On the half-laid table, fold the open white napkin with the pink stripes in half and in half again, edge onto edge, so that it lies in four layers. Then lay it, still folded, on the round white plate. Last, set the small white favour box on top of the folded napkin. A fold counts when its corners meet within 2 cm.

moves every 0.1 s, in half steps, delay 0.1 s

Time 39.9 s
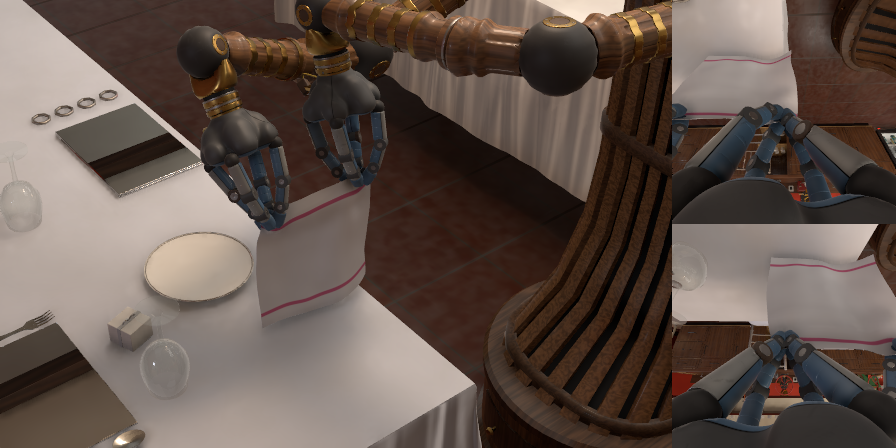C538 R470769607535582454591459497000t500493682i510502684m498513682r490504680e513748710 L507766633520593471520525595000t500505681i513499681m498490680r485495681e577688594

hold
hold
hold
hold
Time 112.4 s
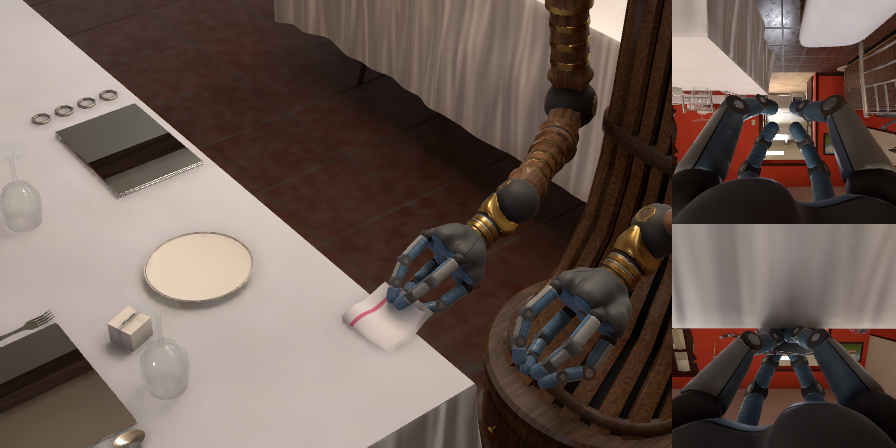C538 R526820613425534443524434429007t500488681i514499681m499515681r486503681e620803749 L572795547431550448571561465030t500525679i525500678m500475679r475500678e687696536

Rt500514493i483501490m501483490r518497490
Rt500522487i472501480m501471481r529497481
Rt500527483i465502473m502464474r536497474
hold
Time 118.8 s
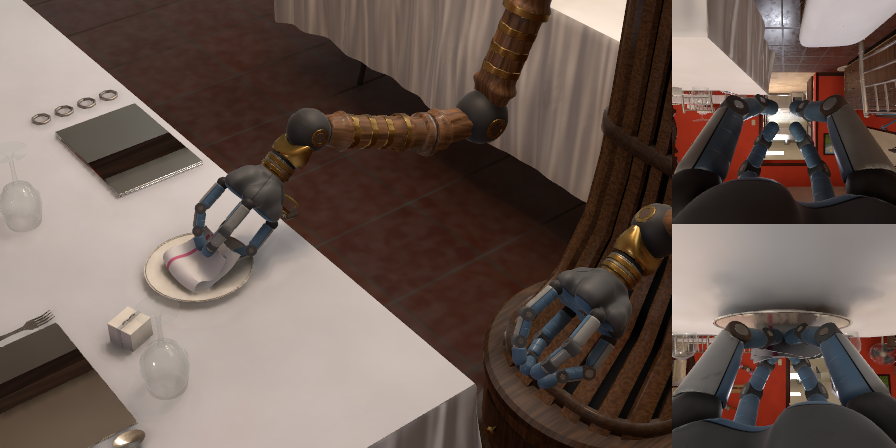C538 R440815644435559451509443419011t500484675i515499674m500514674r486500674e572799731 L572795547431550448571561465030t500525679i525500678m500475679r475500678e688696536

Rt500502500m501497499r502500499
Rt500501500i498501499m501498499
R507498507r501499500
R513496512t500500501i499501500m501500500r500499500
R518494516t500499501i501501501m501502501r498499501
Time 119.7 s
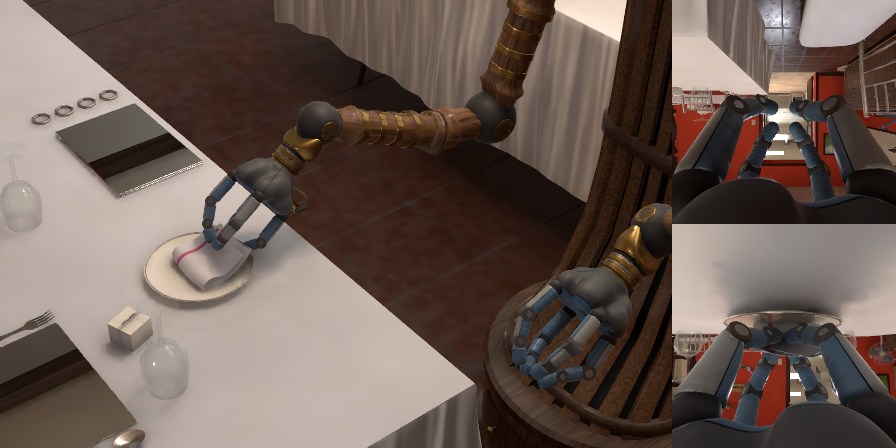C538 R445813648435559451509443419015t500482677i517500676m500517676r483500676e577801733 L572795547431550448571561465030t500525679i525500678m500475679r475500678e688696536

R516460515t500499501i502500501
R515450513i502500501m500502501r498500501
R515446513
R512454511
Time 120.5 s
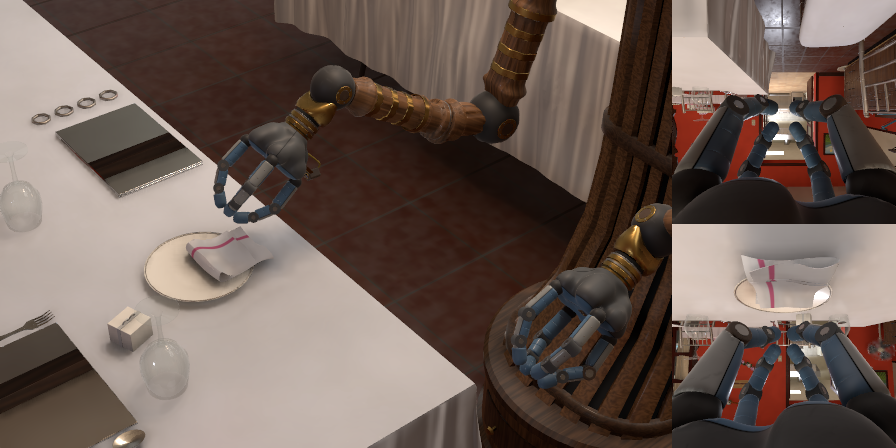C538 R451797653435559451509443418021t500480679i520500678m500520678r480500678e578801734 L572795547431550448571561465030t500525679i525500678m500475679r475500678e687696536

Rm500501500
hold
hold
R499508501
R496516499
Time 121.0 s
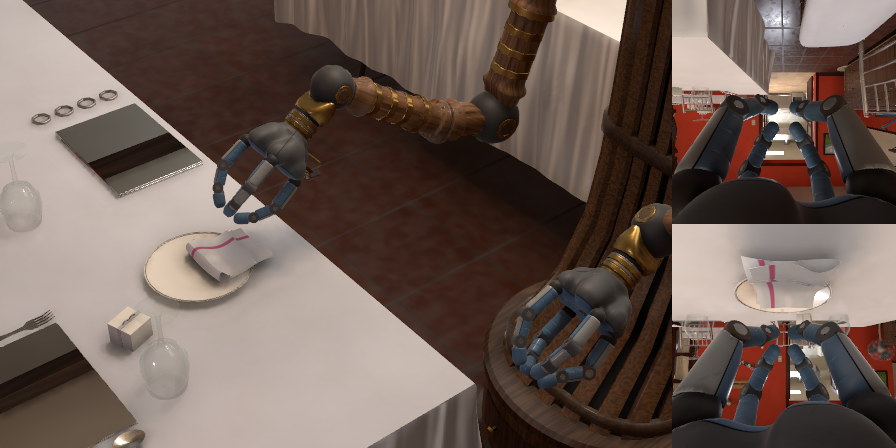C538 R451798653435559451509443419025t500477679i522500679m500522679r478500679e578801734 L572795547431550448571561465030t500525679i525500678m500475679r475500678e687696536

R494524498
R493528496
R493532496
R493532496
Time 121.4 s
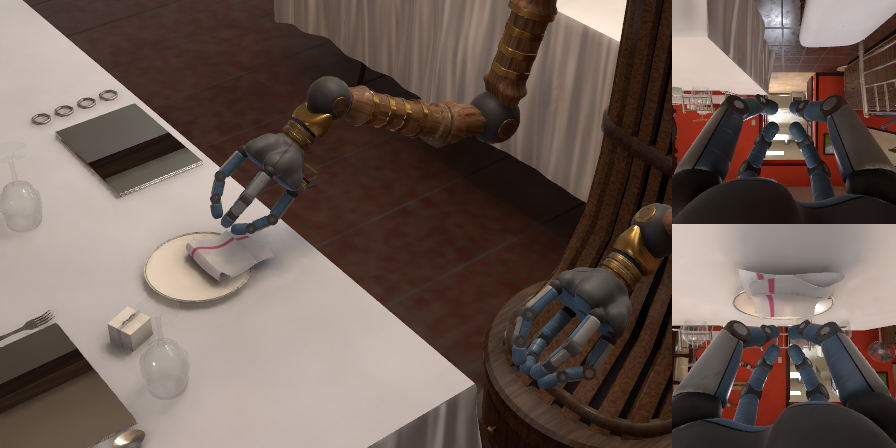C538 R449804651435559451509443418025t500477679i522500679m500522679r478500679e578801734 L572795547431550448571561465030t500525679i525500678m500475679r475500678e687696536

R494532498
R494526498
R497510500
R503488503
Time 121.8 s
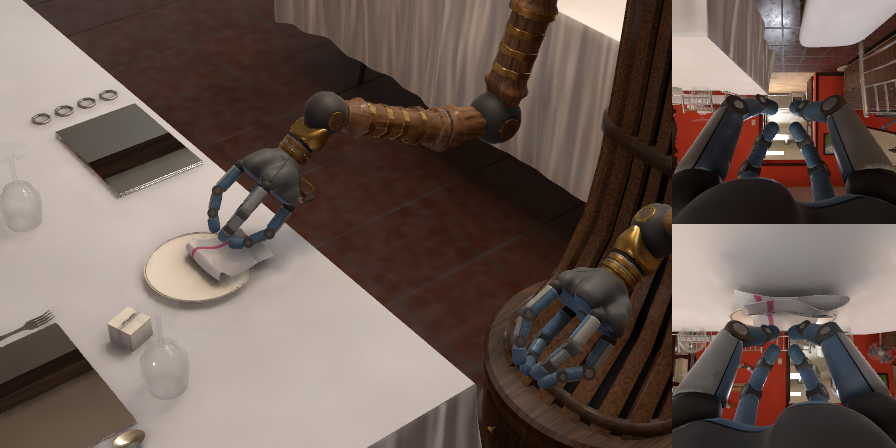C538 R448810650435559451509443418025t500477679i522500679m500522679r478500679e579802734 L572795547431550448571561465030t500525679i525500678m500475679r475500678e687696536

R510462509
R515444513
R513446512
R510458509
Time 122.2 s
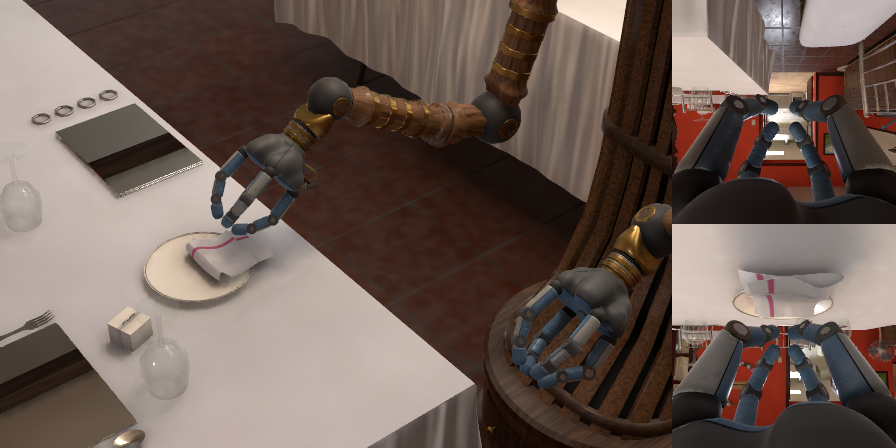C538 R450802652435559451509443419025t500477679i522500679m500522679r478500679e579801734 L572795547431550448571561465030t500525679i525500678m500475679r475500678e687696536

R505478507
hold
hold
hold
R494498495504500496500t500498500i503500500m500503500r497500500
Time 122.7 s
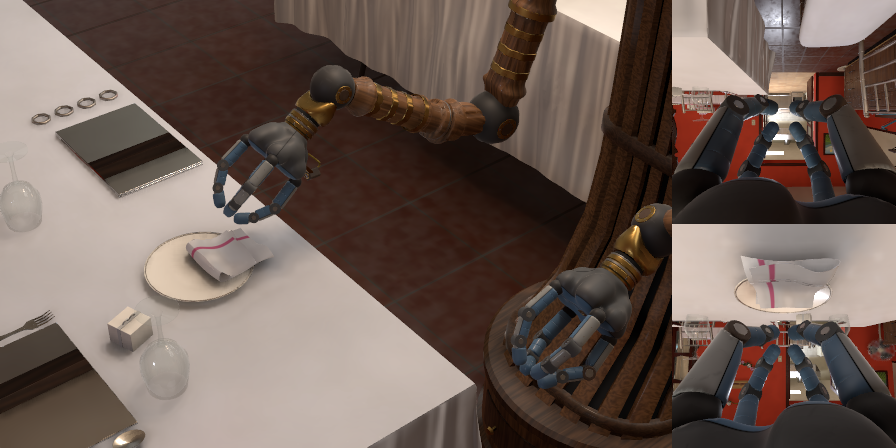C538 R451798653435559451509443419025t500477679i522500679m500522679r478500679e578801734 L572795547431550448571561465030t500525679i525500678m500475679r475500678e687696536

R487498488506500490500t500493500i508500500m500508500r492500500
R479496481510500485500t500487500i513500500m500513500r487500500
R476498479513500482500t500484499i517500500m500517500r483500500
R476496476514500481500t500487499i514500500m500514500r486500500
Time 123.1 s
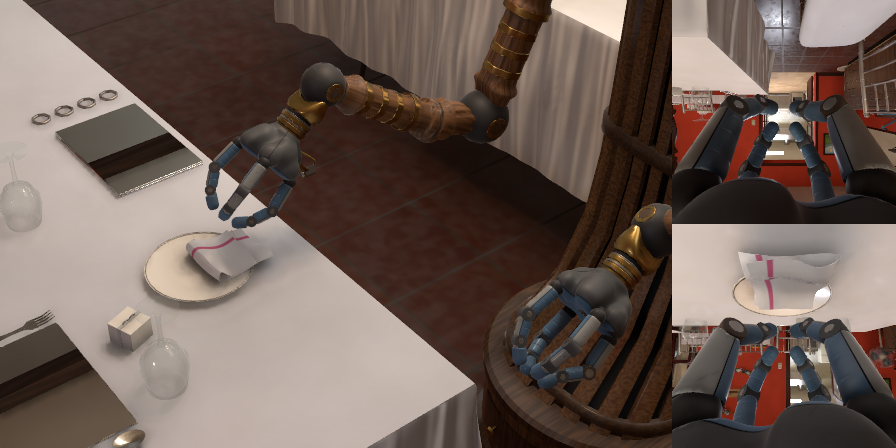C538 R448798650439565455505446416038t500470679i528500679m500528679r472500679e570799730 L572795547431550448571561465030t500525679i525500678m500475679r475500678e687696536

R475496477514500481500t500493500
R475496477514500481500
R475498477514500481500
R476500479513500482500
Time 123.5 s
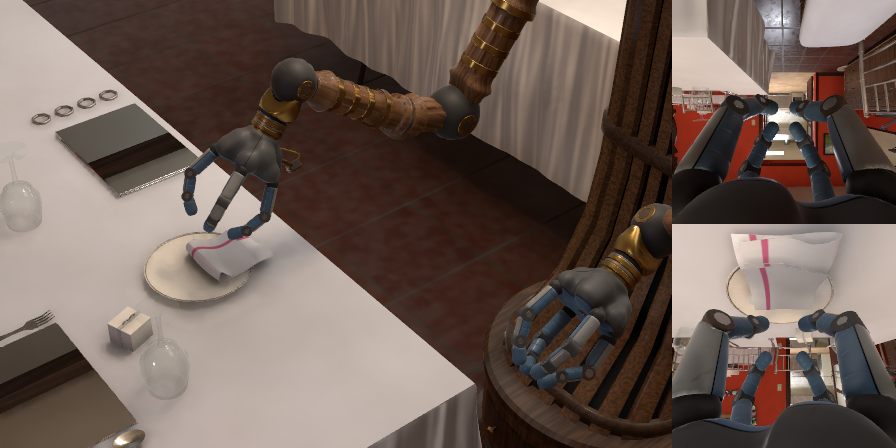C538 R443798644450578463498456410064t500458679i542500679m500542679r458500679e555791723 L572795547431550448571561465030t500525679i525500678m500475679r475500678e687696536

R475504480513500482500
R476510482512500484500
R476514484510500485500
R478516486509500487500
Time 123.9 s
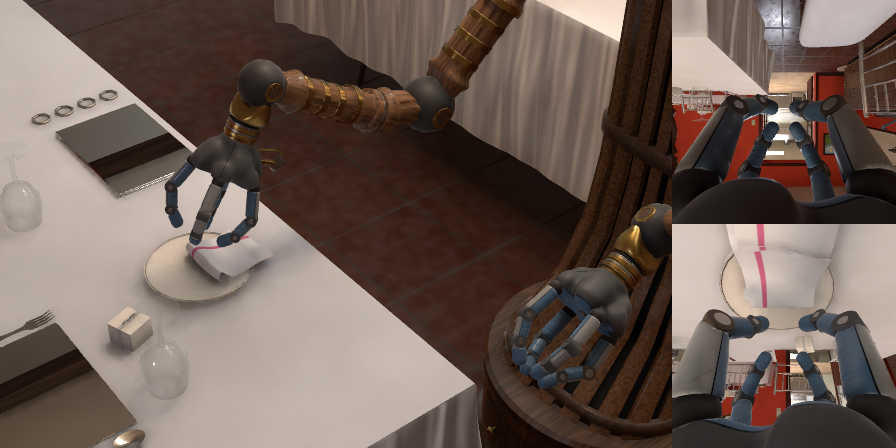C538 R437800640461587471493466406065t500458679i542500679m500542679r458500679e542782716 L572795547431550448571561465030t500525679i525500678m500475679r475500678e688696536

R476516484509500487500
R479518487508500488500
R484520491505500491500
R493520496504498496500
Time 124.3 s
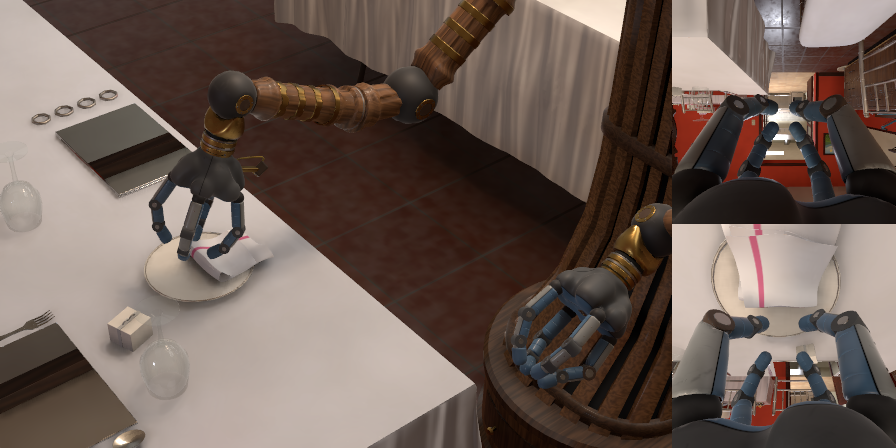C538 R433805636470593478490474404065t500458679i542500679m500542679r458500679e533773710 L572795547431550448571561465030t500525679i525500678m500475679r475500678e688696536

R497516500
R499508501500500500500
hold
hold
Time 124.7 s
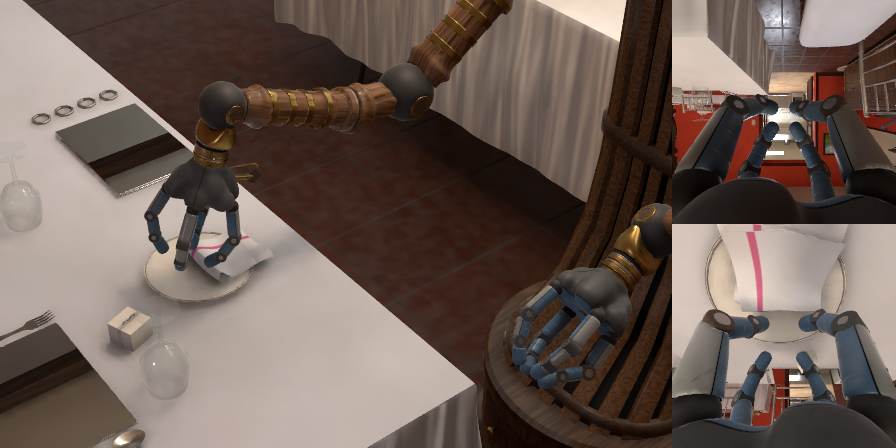C538 R431809635473594480490476403065t500458679i542500679m500542679r458500679e532771709 L572795548431550448571561465030t500525679i525500678m500475679r475500678e688696536

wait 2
R502500504
R504502504
R506504505
R506506505
R506508508
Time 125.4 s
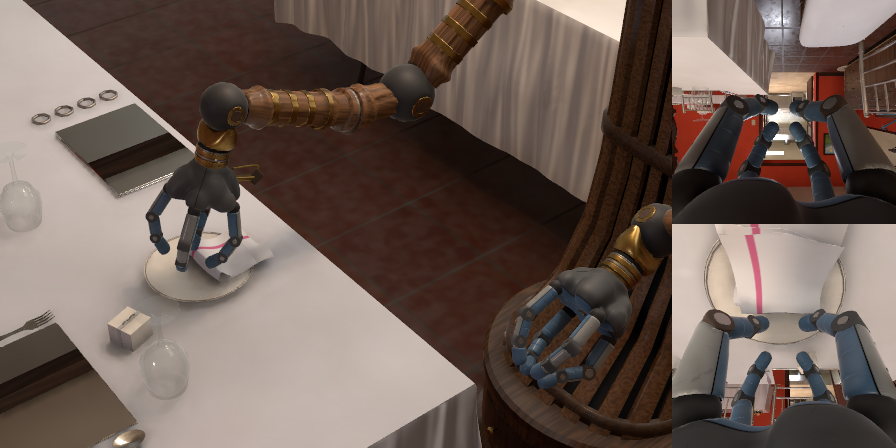C538 R432809635473594480490476403065t500458679i542500679m500542679r458500679e532772709 L572795547431550448571561465030t500525679i525500678m500475679r475500678e688696536

R506508508
R507508507
R506506505
R506504505
